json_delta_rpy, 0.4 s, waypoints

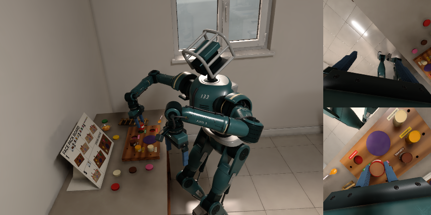R 340 -353 122, -12 22 -97, 88 48 0, 38. L 469 299 351, 0 0 -100, 0 -100 0, 110. Base. Camera 892 992 1017, -42 -77 -47, -85 51 -9

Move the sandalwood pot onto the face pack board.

{"right": {"position": {"x": -79.4, "y": -12.7, "z": -40.4}, "rotation": {"roll": 0.6, "pitch": 0.4, "yaw": 0.5}, "grip": 0.29}}
